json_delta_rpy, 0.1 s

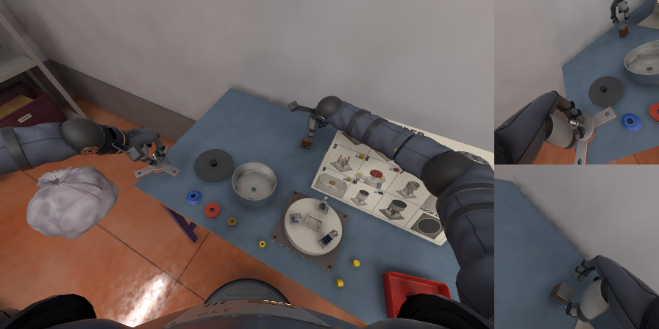R 694 -247 90, 0 0 -100, 96 -27 0, 47, tips 15 16 124, 23 77 125, 6 77 126, -10 40 66, -21 39 59. L 496 270 177, 0 0 -100, -92 39 0, 6, tips 15 -34 124, 24 -55 125, 6 -56 125, -10 -43 56, -22 -42 51. Base. Head 0 55. Camera 123 0 680, 57 0 -82, 0 -100 0

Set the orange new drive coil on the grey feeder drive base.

{"right": {"position": {"x": 0.0, "y": 0.0, "z": -1.9}, "grip": 0.49}, "left": {"grip": 0.00}}
